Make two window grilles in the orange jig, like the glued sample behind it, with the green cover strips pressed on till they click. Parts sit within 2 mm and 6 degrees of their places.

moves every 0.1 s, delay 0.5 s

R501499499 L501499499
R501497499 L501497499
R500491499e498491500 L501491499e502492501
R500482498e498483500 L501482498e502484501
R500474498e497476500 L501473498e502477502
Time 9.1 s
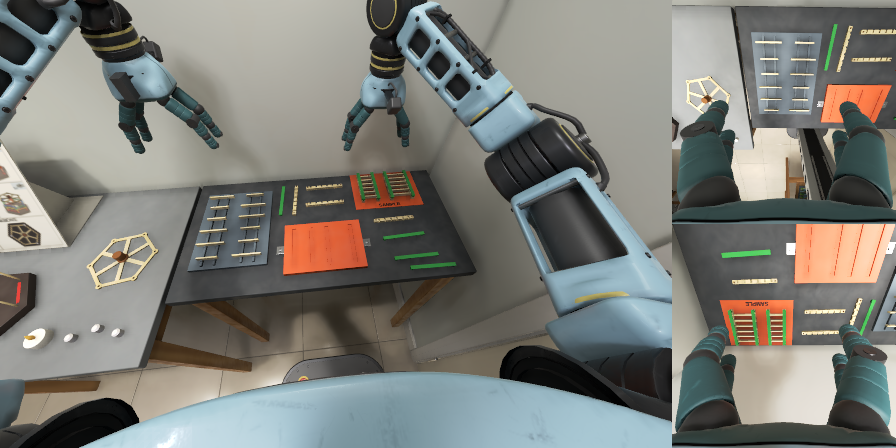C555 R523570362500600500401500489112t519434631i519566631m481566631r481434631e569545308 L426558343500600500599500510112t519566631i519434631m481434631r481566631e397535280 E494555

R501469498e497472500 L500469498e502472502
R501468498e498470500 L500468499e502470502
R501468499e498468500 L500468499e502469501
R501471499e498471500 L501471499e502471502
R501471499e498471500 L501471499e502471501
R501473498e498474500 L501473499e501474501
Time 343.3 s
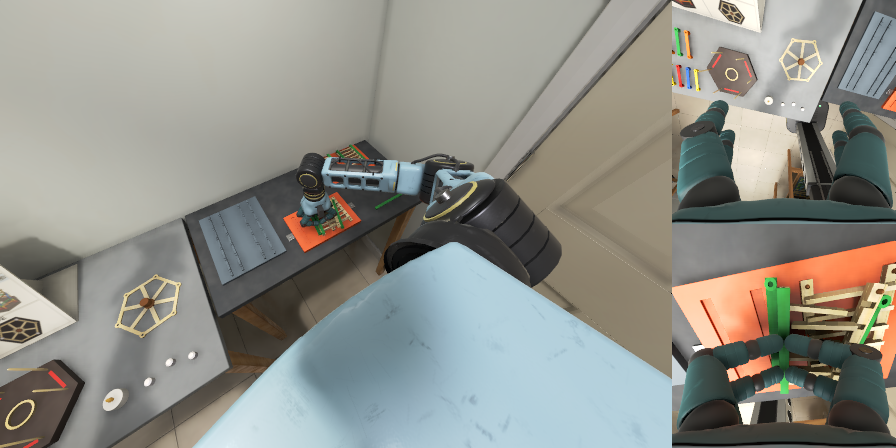C557 R486648352500600500592500540000t519492609i519508609m481508609r481492609e558581331 L370558269500600500569500573112t519566631i519434631m481434631r481566631e389534201 E453557

hold
R501499500
R501498500
R501497500
R501496499
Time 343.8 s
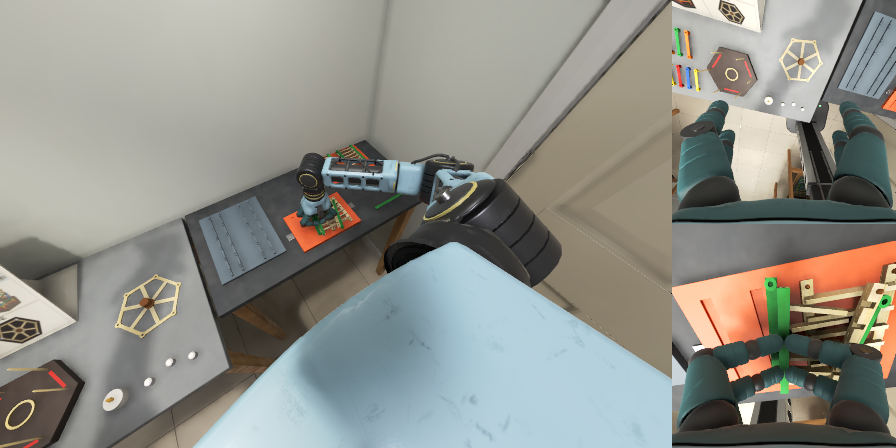C557 R486648352500600500592500540000t519492609i519508609m481508609r481492609e558581331 L370558269500600500569500573112t519566631i519434631m481434631r481566631e389534202 E453557

hold
hold
hold
hold
R501499500
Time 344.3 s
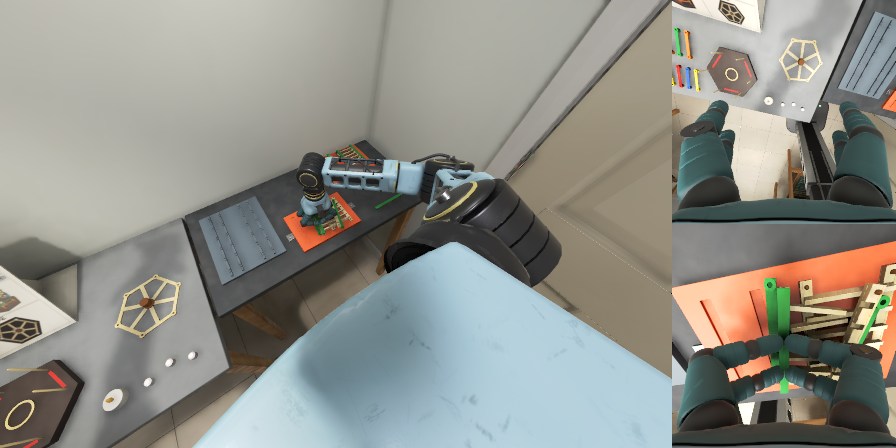C557 R486647352500600500592500540000t519492609i519508609m481508609r481492609e559581331 L370558269500600500569500573112t519566631i519434631m481434631r481566631e389534201 E453557

R502498499
R502497499
R502497499
hold
hold
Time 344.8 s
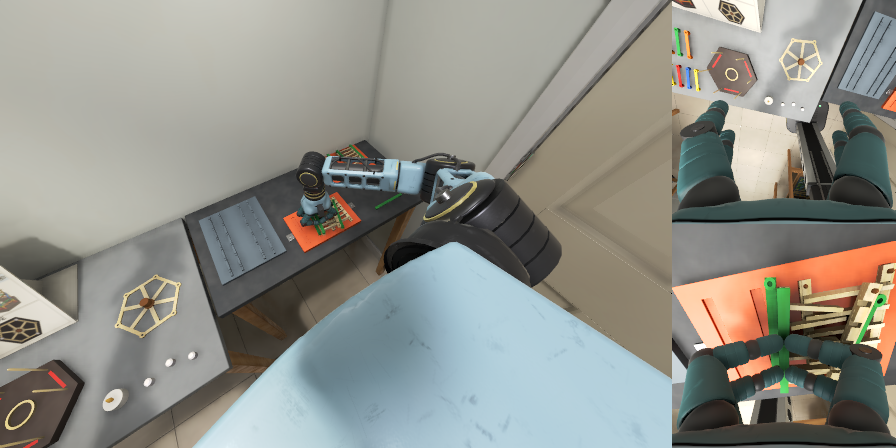C557 R486647352500600500592500540000t519492609i519508609m481508609r481492609e559580331 L370557269500600500569500573112t519566631i519434631m481434631r481566631e389534201 E453557

R502499500
hold
R502499500
hold
hold
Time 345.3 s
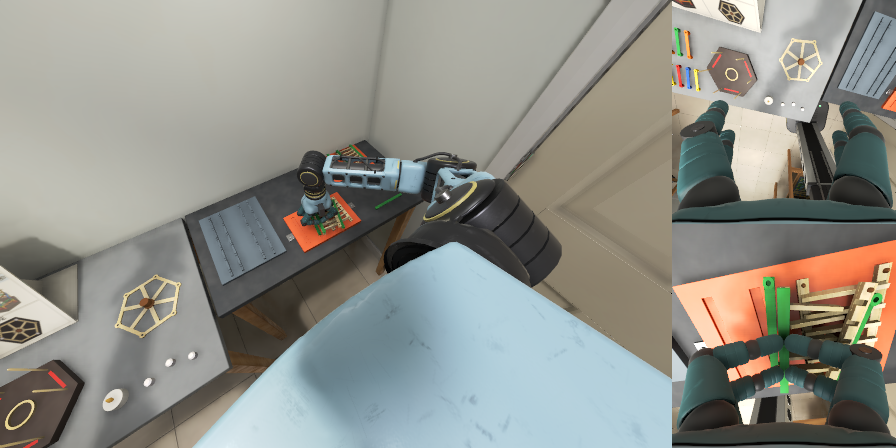C557 R487646352500600500592500540000t519492609i519508609m481508609r481492609e559580331 L370557269500600500569500573112t519566631i519434631m481434631r481566631e389534201 E453557

hold
R501500499
R501501499
hold
R501501500
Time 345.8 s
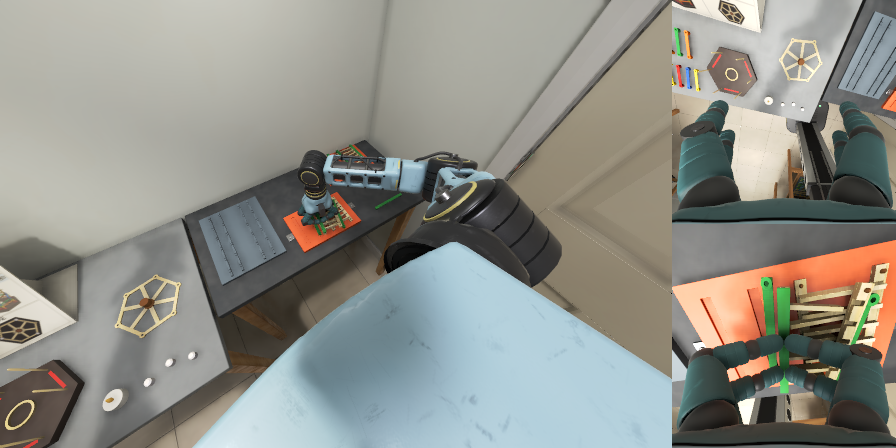C557 R487646353500600500592500540000t519492609i519508609m481508609r481492609e560580331 L370557269500600500569500573112t519566631i519434631m481434631r481566631e389534201 E453557

R501500500
hold
R501500500
hold
hold
R501500499
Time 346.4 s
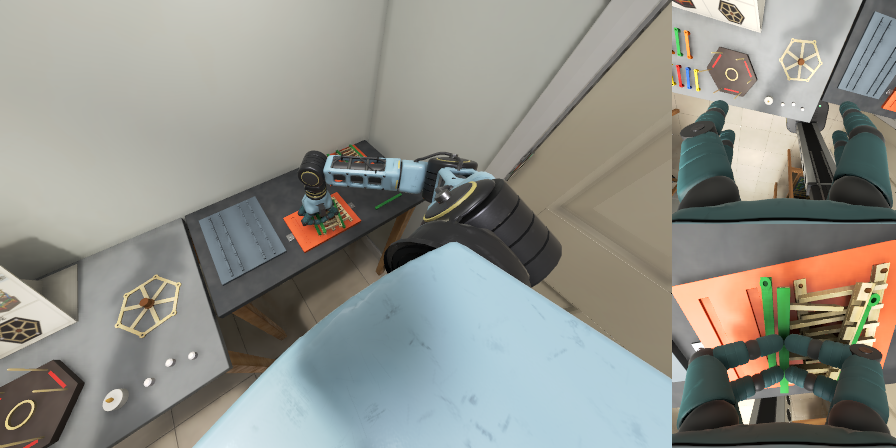C557 R487646353500600500592500540000t519492609i519508609m481508609r481492609e560580331 L370557269500600500569500573112t519566631i519434631m481434631r481566631e389534201 E453557

hold
hold
hold
R502500499
R502501500500499500500
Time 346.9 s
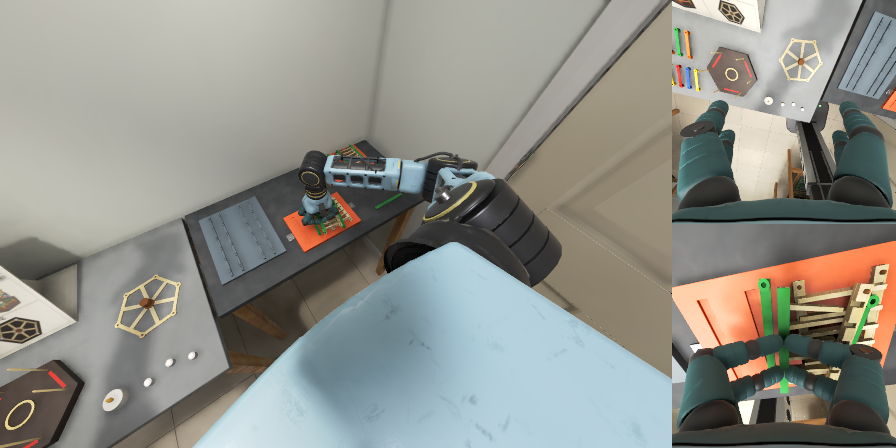C557 R487647353500600500592500540000t519492609i519508609m481508609r481492609e560580331 L370558269500600500569500573112t519566631i519434631m481434631r481566631e389534201 E453557

R503501500500498500500
R503500500500497500500
R503500499500496500500
R503500499500496500500
R503500499500496500500
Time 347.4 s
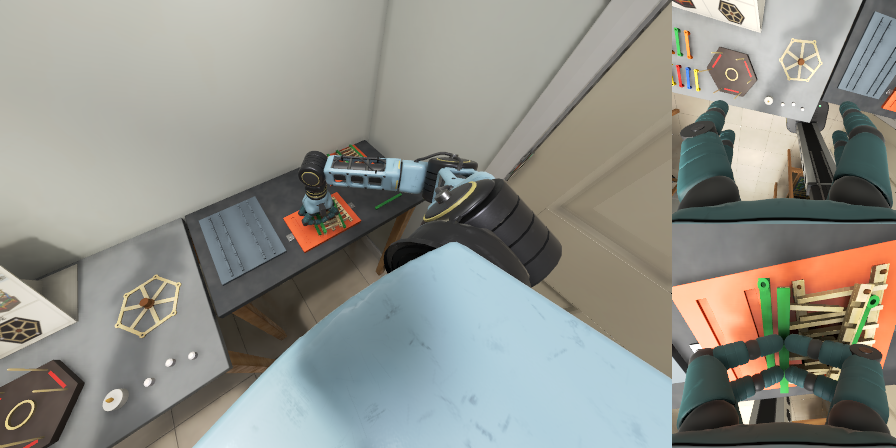C557 R487647353500600500592500540000t519492609i519508609m481508609r481492609e560580331 L370558269500600500569500573112t519566631i519434631m481434631r481566631e389534201 E453557

R503500500500496500500
R503499500
R502499500500498500500
hold
hold
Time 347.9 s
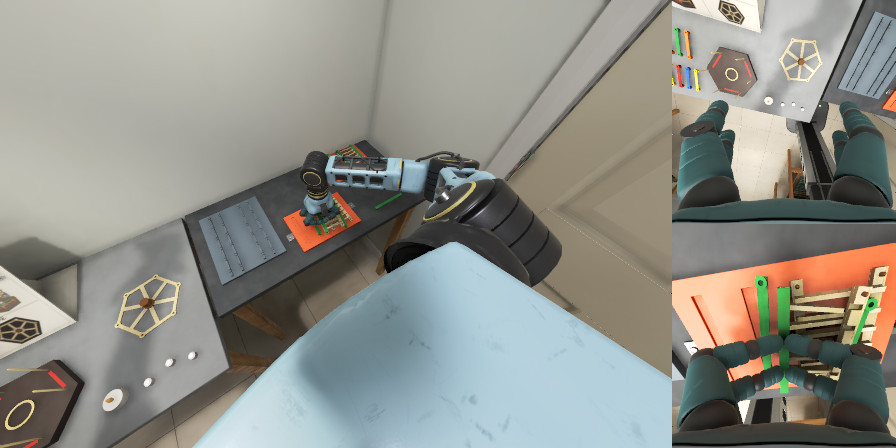C557 R488647353500600500590500543000t519492609i519508609m481508609r481492609e560579331 L370558269500600500569500573112t519566631i519434631m481434631r481566631e389534201 E453557

hold
Rt500502498i500496498m500496497r500504497
Rt500501499i500499499m500499499r500501499
Rt500498500i500502500m500502500r500498500
Rt500496500i500504500m500504500r500496500
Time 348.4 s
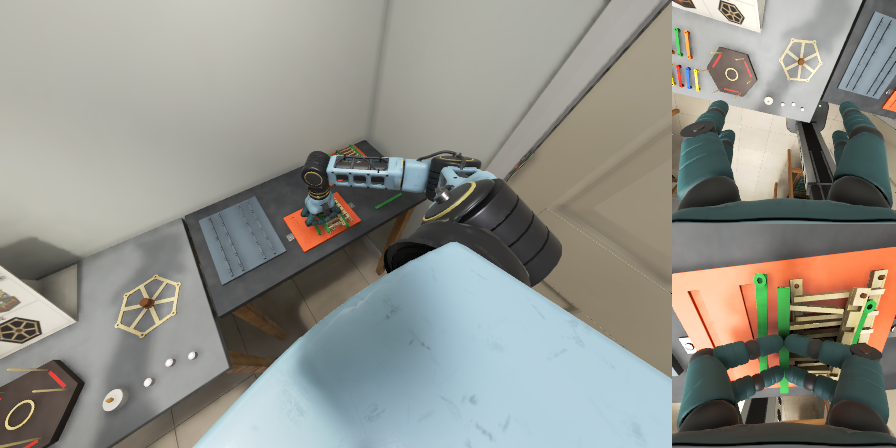C557 R489647353500600500589500546000t519492609i519508609m481508609r481492609e561579331 L370558269500600500569500573112t519566631i519434631m481434631r481566631e389534201 E453557

Rt500493500i500507500m500507500r500493500
Rt500492500i500508500m500508500r500492500
hold
hold
hold
hold
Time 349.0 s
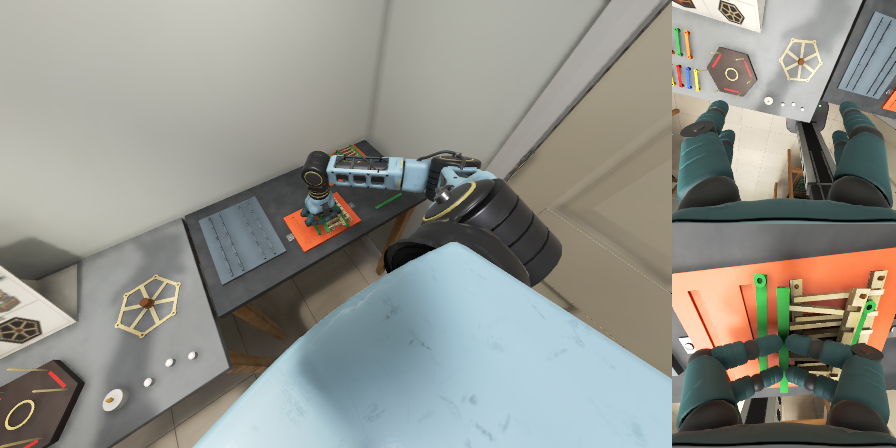C557 R489647353500600500589500546003t519490609i519510609m481510609r481490609e561579331 L370558269500600500569500573112t519566631i519434631m481434631r481566631e389534201 E453557

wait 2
R501498500
R503494501
R507490503
R516490508501501500500
R524492512500502500500
R529496515500503500500
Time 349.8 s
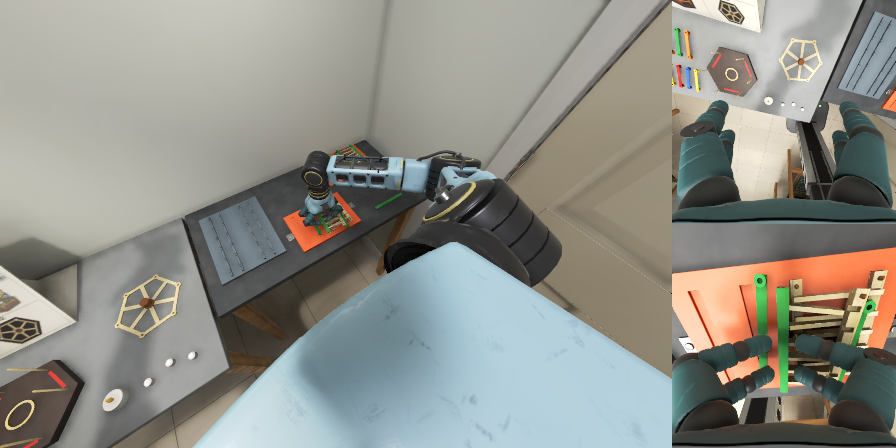C557 R489647353500600500589500546019t519482609i519518609m481518609r481483609e561579331 L370558269500600500569500573112t519566631i519434631m481434631r481566631e389534201 E453557

R530499514500503500500
R524504512500503500500
R517508507
R509509504
R504507501
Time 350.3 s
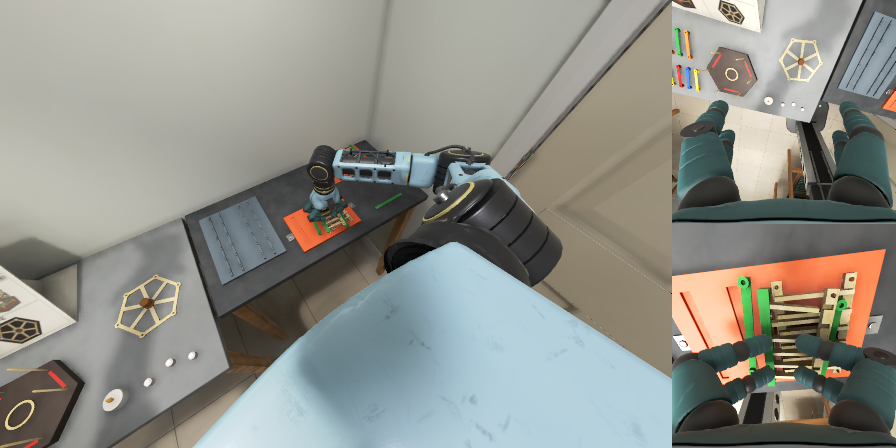C557 R494644356500600500589500545019t519482609i519518609m481518609r481483609e564576332 L370558269500600500569500573112t519566631i519434631m481434631r481566631e389534201 E453557

hold
hold
hold
Rt500502500i500498500m500498500r500502500
R500500499t500505500i500495500m500495500r500505500
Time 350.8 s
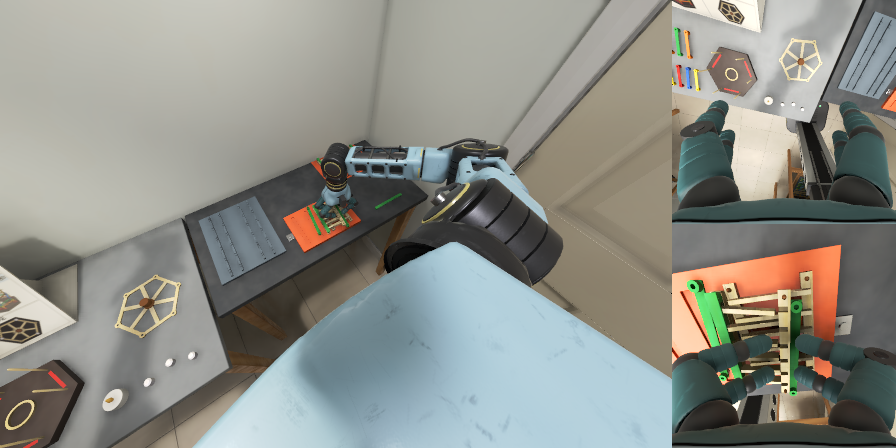C557 R501647360500600500590500543019t519482609i519518609m481518609r481483609e569572331 L370557269500600500569500573112t519566631i519434631m481434631r481566631e389534201 E453557

hold
Rt500505500i500495500m500495500r500505500
R501500499t500505500i500495500m500495500r500505500
Rt500505500i500495500m500495500r500505500
Rt500505500i500495500m500495500r500505500
Rt500500499i500499499m500499499r500501499
Rt500501498i500497497m500497497r500503497
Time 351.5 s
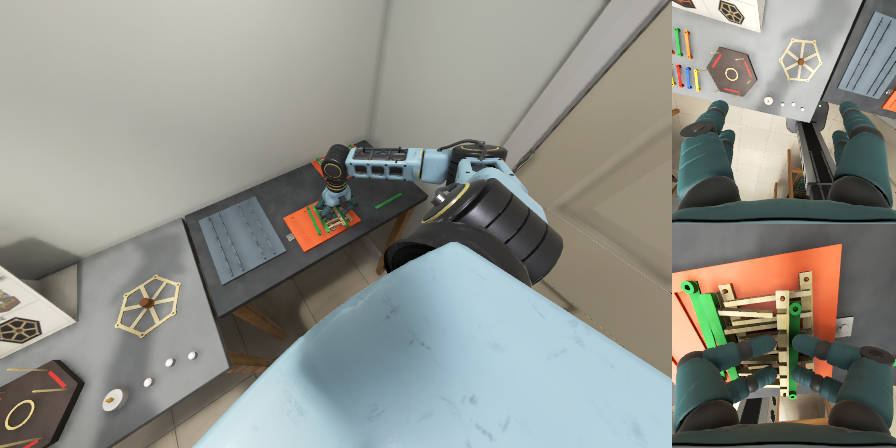C557 R502647360500600500590500543012t519486609i519514609m481514609r481486609e569572331 L370557269500600500569500573112t519566631i519434631m481434631r481566631e389534201 E453557

hold
Rt500502499i500497498m500496498r500503498
R500500499
R500499499i500497499r500504498
R500497500t500503499
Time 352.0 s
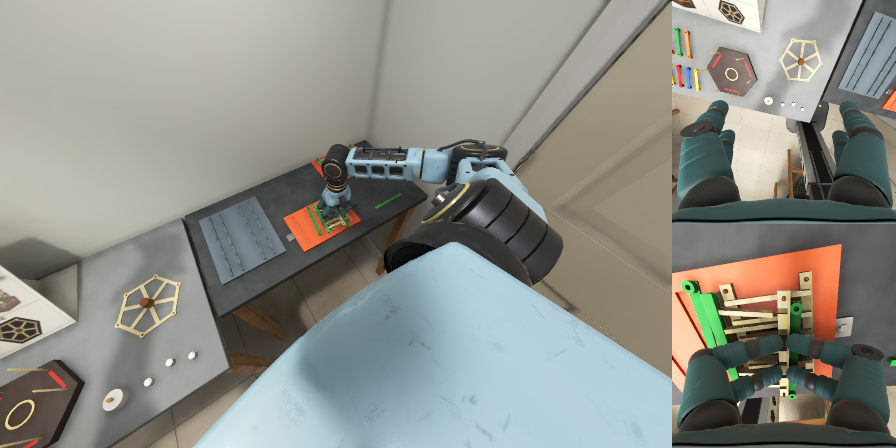C557 R502647360500600500590500543002t519492609i519510609m481510610r481491609e569572331 L370558269500600500569500573112t519566631i519434631m481434631r481566631e389534202 E453557

R500496500
R501494500m500496498
R501494499i500496497m500496497
R501495498
hold
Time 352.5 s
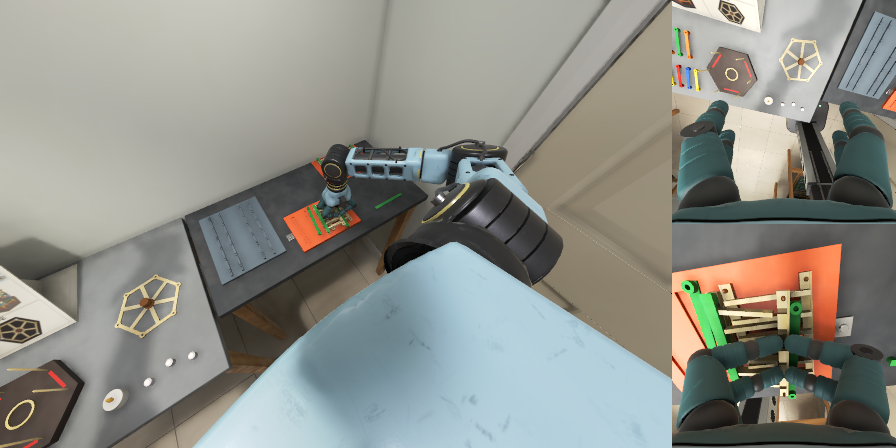C557 R502647360500600500590500543001t519491608i519508608m481508608r481491608e569572331 L370558269500600500569500573112t519566631i519434631m481434631r481566631e389534201 E453557

hold
hold
R499493499
R498488498500498500500
R494486496500488500500
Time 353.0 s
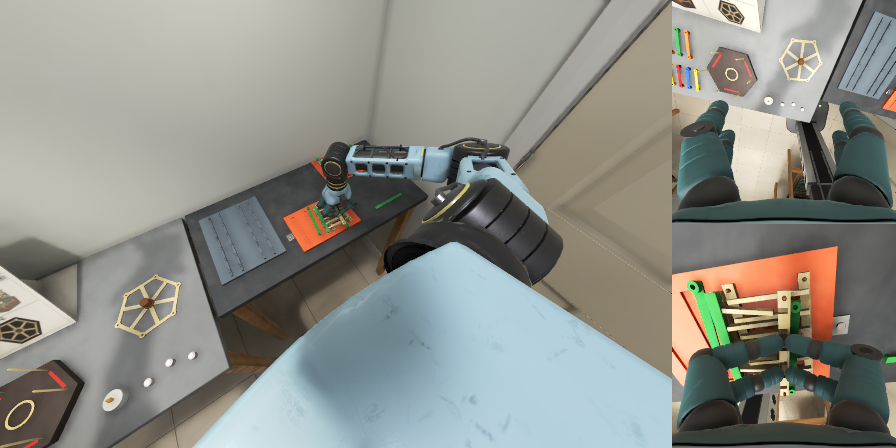C557 R502646360500600500590500543001t519492608i519509608m481509609r481492608e570571331 L370557269500600500569500573112t519566631i519434631m481434631r481566631e389534201 E453557

R491489494500477500500
R489493492500466500500
R488496492500460500500
R488498492500458500500
R488499491500457500500
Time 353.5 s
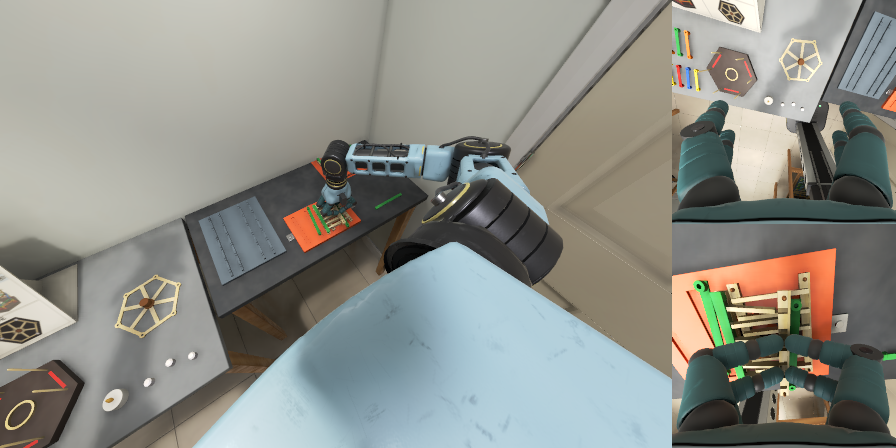C557 R501644360500600500590500544001t519492608i519509608m481509609r481492608e570571331 L370557269500600500569500573112t519566631i519434631m481434631r481566631e389534201 E453557

R487499491500457501500
R487499491500456500500
R487499492500456500500
R487499492500456500500
R487499492500457501500
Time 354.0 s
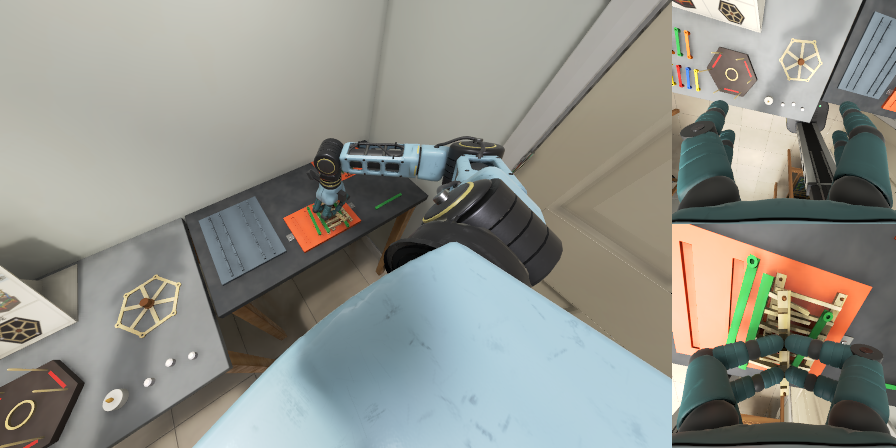C557 R497641358501600500561500579001t519492608i519509608m481509609r481492608e568571332 L370558269500600500569500573112t519566631i519434631m481434631r481566631e389534201 E453557

R488499492500457501500
R487499492500457501500
R487499492500456500500
R487499493500456500500
R487499493500456500500e487501505
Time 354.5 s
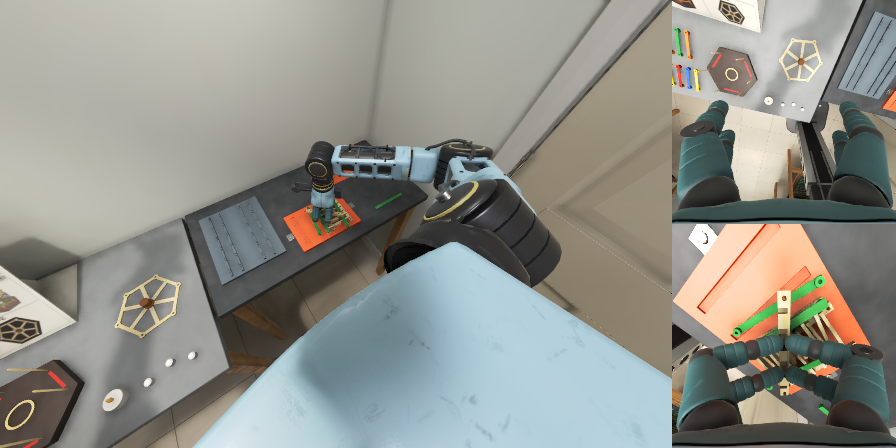C557 R492641355500600500506500600001t519492608i519509608m481509609r481492608e564573333 L370558269500600500569500573112t519566631i519434631m481434631r481566631e389534201 E453557

R487500493500457500500
R487499492500457500500
R487499492500457500500
R487499492500456500500
R488499492500456500500
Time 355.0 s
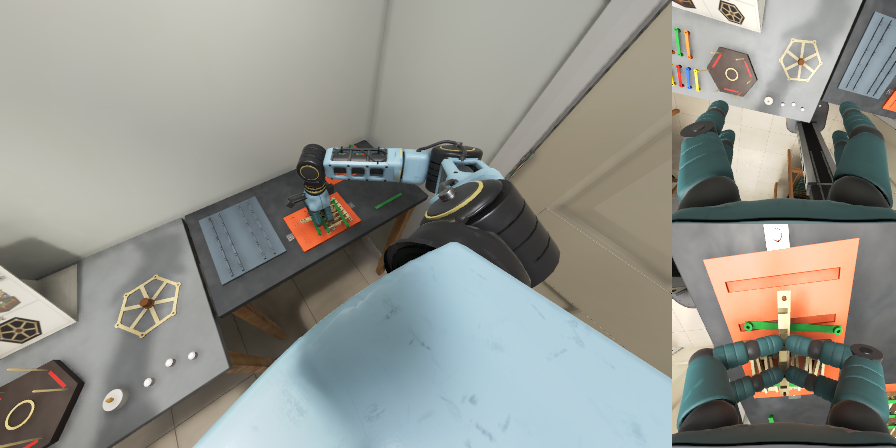C557 R486641353500600500450500586000t519492608i519509608m481509609r481492608e560575334 L370558269500600500569500573112t519566631i519434631m481434631r481566631e389534201 E453557

R488499492500456501500
R488499492500456501500
R487500492500457501500
R487501493501457500500
R488503493501457500500
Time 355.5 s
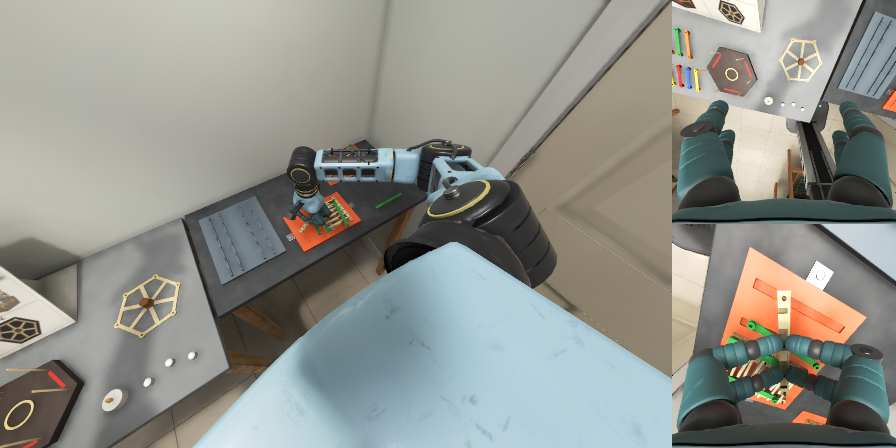C557 R481641350500600500410500544000t519492608i519509608m481509609r481492608e556575335 L370557269500600500569500573112t519566631i519434631m481434631r481566631e389534201 E453557

R489505493501457500500
R491508493500460500500
R493511494500471500500
R496514495
R498513497
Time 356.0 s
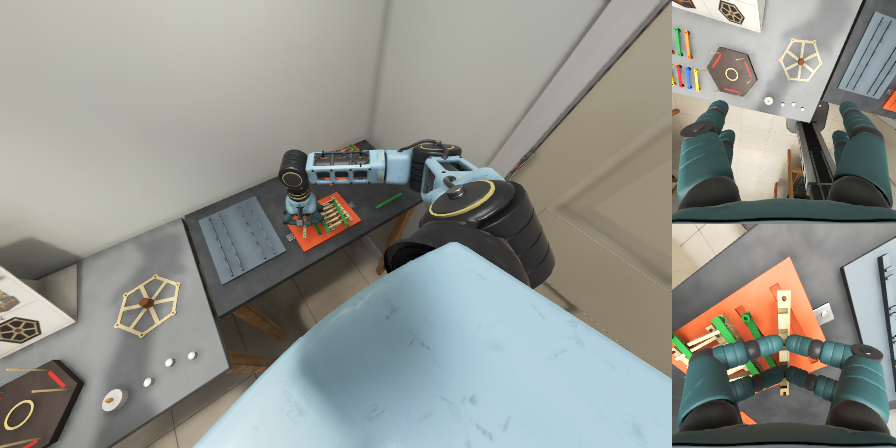C557 R476641347499600500401499486000t519492608i519509608m481509609r481492608e552576336 L370557269500600500569500573112t519566631i519434631m481434631r481566631e389534201 E453557

R499510498
R500506499
hold
R501502500
hold
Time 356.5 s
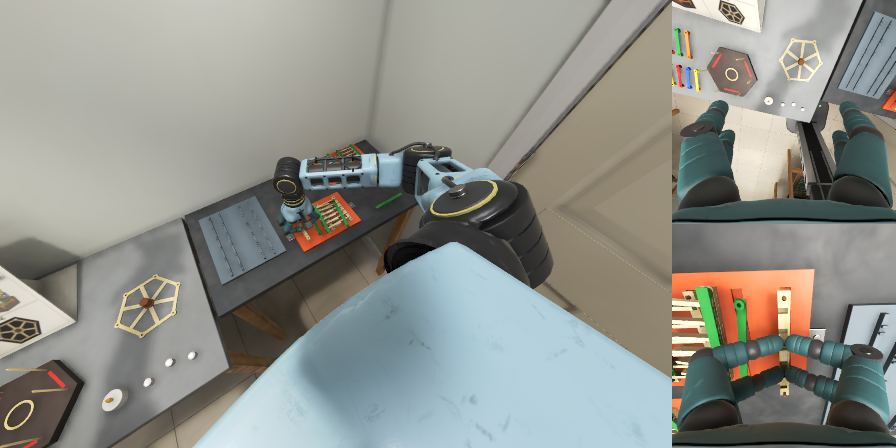C557 R472645345500600500415500447000t519492608i519509608m481509609r481492608e548577336 L370557269500600500569500573112t519566631i519434631m481434631r481566631e389534201 E453557

R501500499
hold
hold
hold
Rr500503499
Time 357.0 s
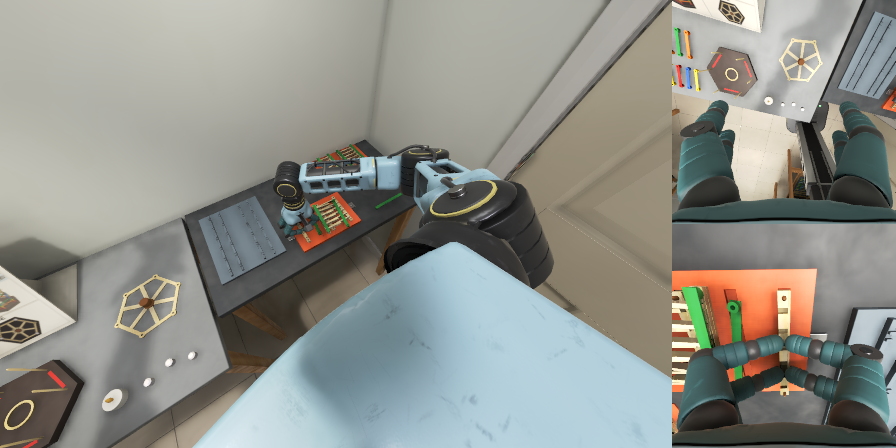C557 R472648345500600500416500446000t519492608i519509608m481509609r481492608e547578336 L370557269500600500569500573112t519566631i519434631m481434631r481566631e389534201 E453557

R500501500500499500500
R500502499
R500503499
R500503499
R500503500
R500503499
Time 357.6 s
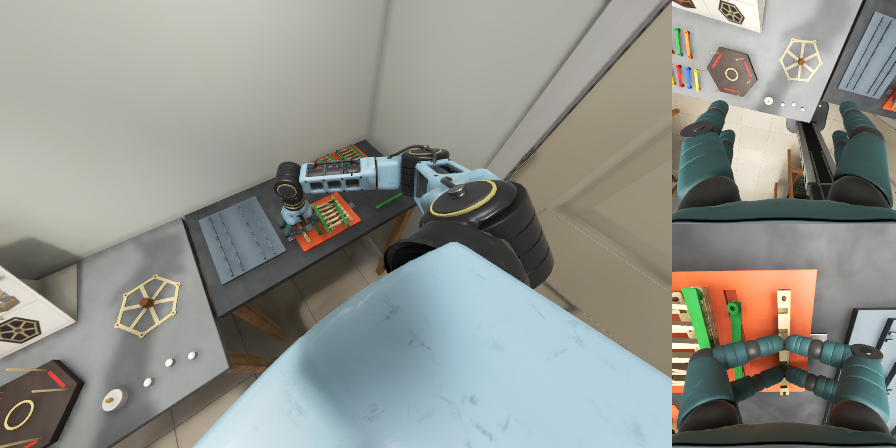C557 R472648345500600500416500446000t519492608i519509608m481509609r481492609e547578336 L370557269500600500569500573112t519566631i519434631m481434631r481566631e389534201 E453557

R500503499
R500503499
hold
R500502499
hold
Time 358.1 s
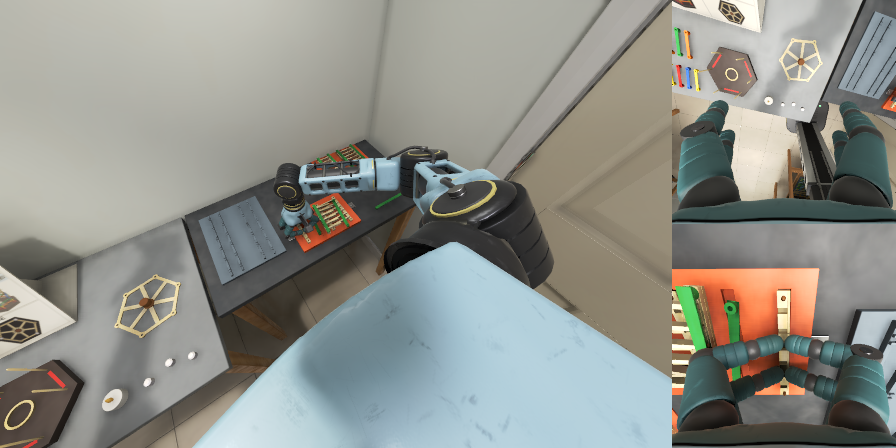C557 R472649345500600500416500446000t519492609i519509608m481508609r481492609e547578336 L370557269500600500569500573112t519566631i519434631m481434631r481566631e389534201 E453557

hold
hold
Rt500501499i500498499m500498499r500502499
Rt500501500i500501500m500500501r500500501
R501499499t500498500i500502500m500502500r500498500
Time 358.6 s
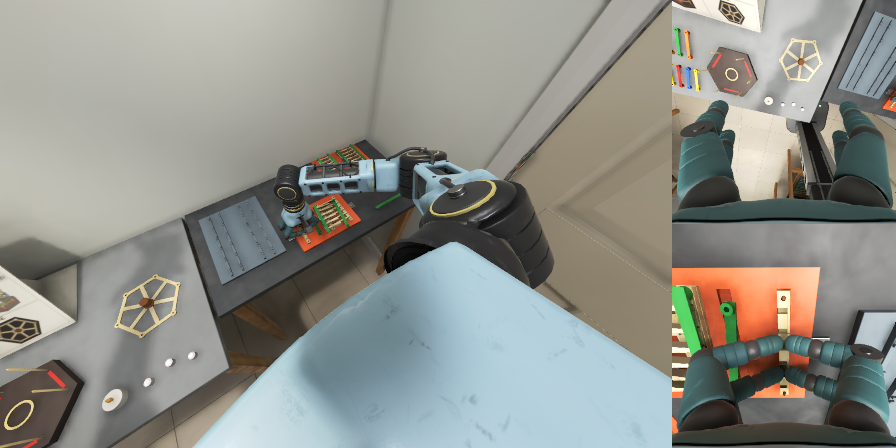C557 R472650345500600500416500446000t519492609i519509608m481508608r481492609e547579335 L370557269500600500569500573112t519566631i519434631m481434631r481566631e389534201 E453557

R501498499t500495500i500505500m500505500r500495500
R501490499t500491500i500507500m500508500r500491500
R503480501500502500500
R511470508500506500500
R521467517500510500500i500502501r500498500
R528472523500511500500
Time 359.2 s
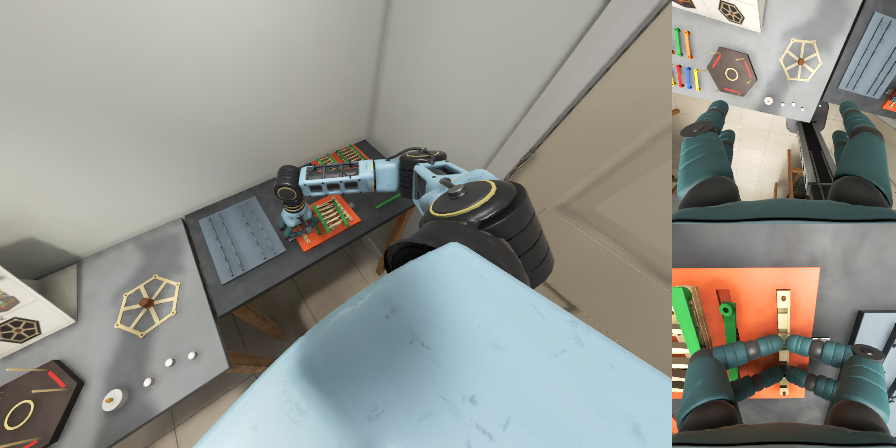C557 R472650345500600500416500446002t519491609i519510608m481509609r481491609e547579335 L370557269500600500569500573112t519566631i519434631m481434631r481566631e389534201 E453557

R529480524500510500500e522480504
R521488518500507500500i500501500
R512494510
hold
hold
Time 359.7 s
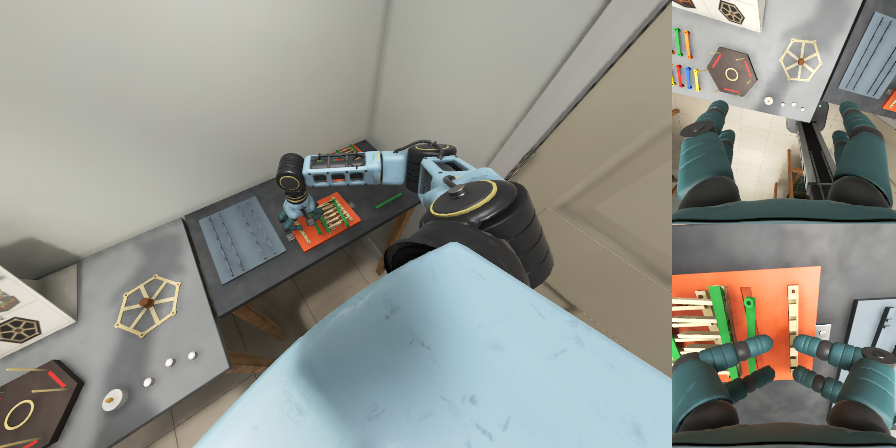C557 R475642348499600500413500451017t519483609i519516609m481516609r481483609e550576337 L370557269500600500569500573112t519566631i519434631m481434631r481566631e389534201 E453557

hold
hold
Rt500501501i500500501m500500501
Rt500507507i500499508m500501508r500499508
Rt500521514i500497520m500497521r500504521
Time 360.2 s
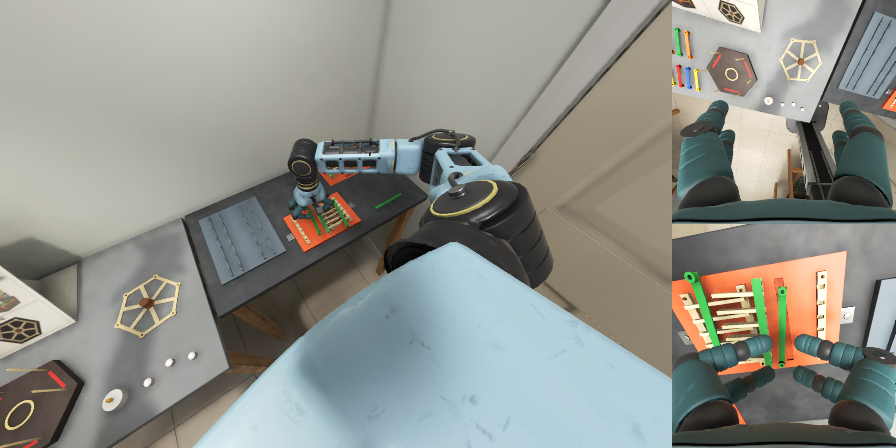C557 R481638354499600500409499458018t519483609i519517609m481517609r481483609e556571337 L370557269500600500569500573112t519566631i519434631m481434631r481566631e389534201 E453557

Rt500534513i500494527m500494527r500506527
Rt500542503i500494522m500493522r500507522
Rt500535494
Ri500491503m500496504r500504504
Rt500515491i500488500m500496500r500504500
Rt498507495i500485497m500498498r500502498
Rt493500499i500480489m500499490r500501490
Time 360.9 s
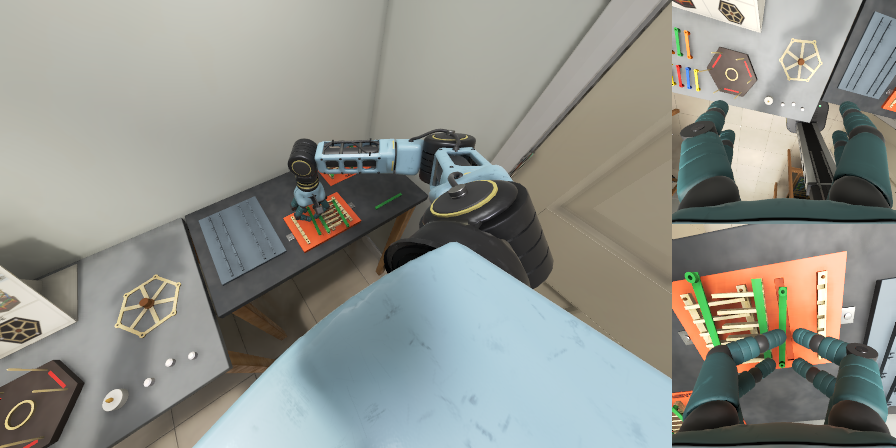C557 R482638354499600500409500458000t519501623i519516627m481516628r481484628e556571337 L370557269500600500569500573112t519566631i519434631m481434631r481566631e389534201 E453557

Rt487490502i500482475m500499477r500500478
Rt486485502i500483467m500503470r500496470
Rt491488502i500488471m500505477
Rt495492501i500496484r500496485
Rt497495500i500502495r500499493
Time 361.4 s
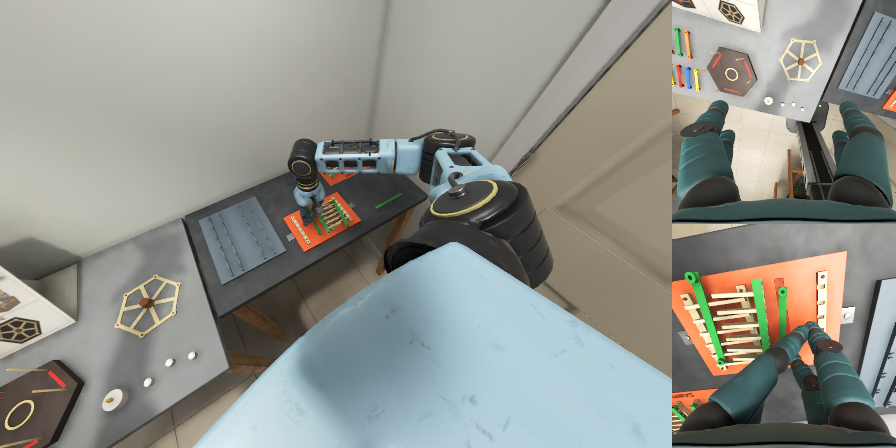C557 R482638354499600500409500458000t518519629i519529641m481509639r481490639e556571337 L370557269500600500569500573112t519566631i519434631m481434631r481566631e389534201 E453557

Ri500501497m500502497r500499497
R501500499t499498500i500500497m500501497
R502506501i500500497
R503511502
R503515503
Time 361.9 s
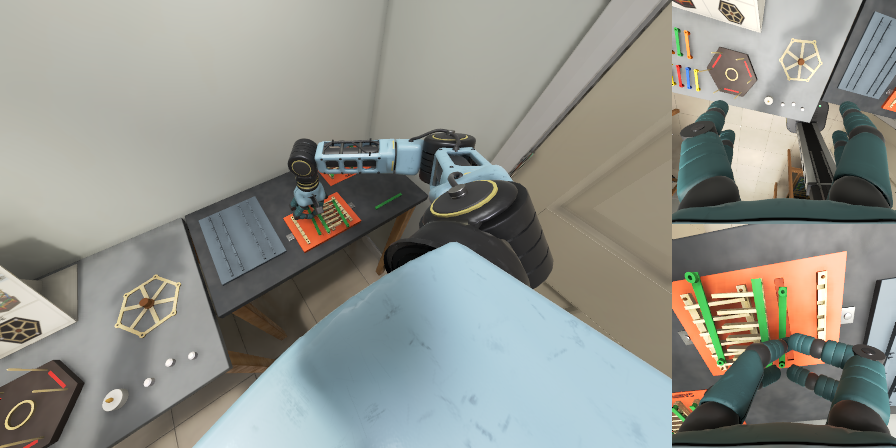C557 R482638354499600500409500458000t503504632i519512609m481511610r481488609e556571337 L370557269500600500569500573112t519566631i519434631m481434631r481566631e389534201 E453557

R503515503
R502510502
hold
hold
hold
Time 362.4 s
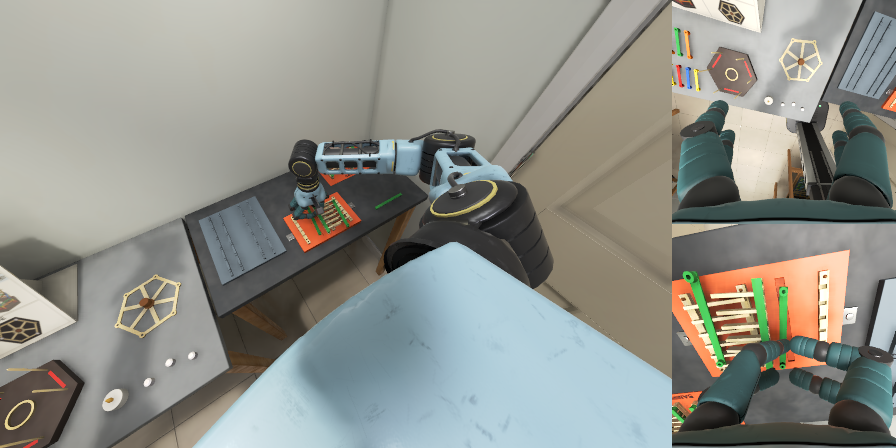C557 R482639354499600500409500458000t501500632i519513606m481513606r481488606e556571337 L370557269500600500569500573112t519566631i519434631m481434631r481566631e389534201 E453557

hold
R500501498
R499502497
R498503496
R499503497
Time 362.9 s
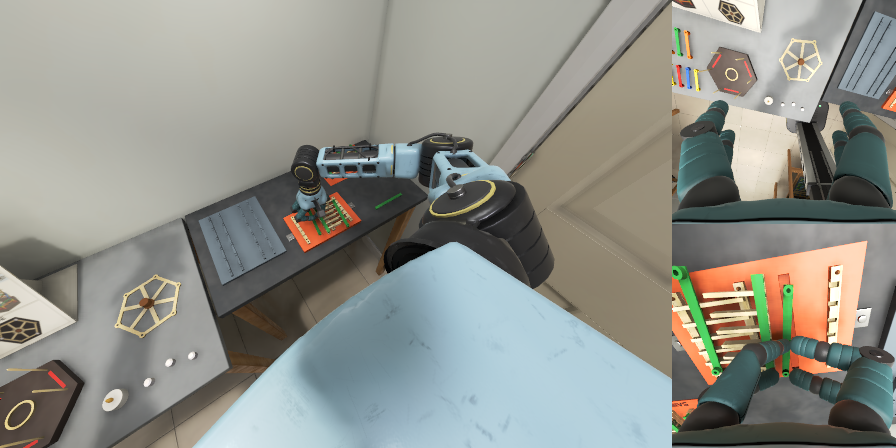C557 R482643355499600500409500458000t501500632i519513606m481513606r481487606e556572337 L370557269500600500569500573112t519566631i519434631m481434631r481566631e389534201 E453557

R500503498
R500503499
R501499499
R500499499
hold
hold
